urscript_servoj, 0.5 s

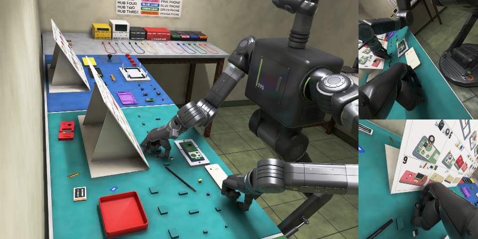R joints 37 -3 -45 92 -17 -114 76, 484 -34 -2, 0 -1 -100, 74 -67 0, 15, tips 17 26 106, 17 68 108, 6 43 75, -10 40 66, -22 39 59. L joints 61 77 -81 116 109 -54 -67, 321 264 5, 0 0 -100, 1 100 0, 8, tips 17 -31 107, 18 -63 108, 6 -44 74, -10 -40 66, -21 -39 59. Torso joints 280. Base. Camera 815 792 634, -39 -79 -47, -92 38 12
servoj([0.6432, -0.0558, -0.7849, 1.5985, -0.2988, -1.9824, 1.3245]) # right
rq_move(216) # right
set_thumb([0.017, 0.026, 0.106]) # right
set_index([0.017, 0.068, 0.108]) # right
set_middle([0.006, 0.043, 0.075]) # right
set_ring([-0.010, 0.040, 0.066]) # right
set_little([-0.022, 0.039, 0.059]) # right
servoj([1.0703, 1.3493, -1.4100, 2.0209, 1.9074, -0.9369, -1.1644]) # left
rq_move(234) # left
set_thumb([0.017, -0.031, 0.107]) # left
set_index([0.018, -0.063, 0.108]) # left
set_middle([0.006, -0.044, 0.074]) # left
set_ring([-0.010, -0.040, 0.066]) # left
set_little([-0.021, -0.039, 0.059]) # left
set_torso([0.280])
set_base([0.000, 0.000, 0.0000])

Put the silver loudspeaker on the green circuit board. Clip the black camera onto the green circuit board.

servoj([0.6472, -0.0530, -0.7883, 1.6003, -0.2925, -1.9845, 1.3280]) # right
rq_move(235) # right
set_thumb([0.017, 0.031, 0.106]) # right
set_index([0.017, 0.063, 0.108]) # right
servoj([1.0713, 1.3505, -1.4094, 2.0227, 1.9072, -0.9377, -1.1632]) # left
rq_move(253) # left
set_thumb([0.017, -0.036, 0.107]) # left
set_index([0.018, -0.058, 0.108]) # left
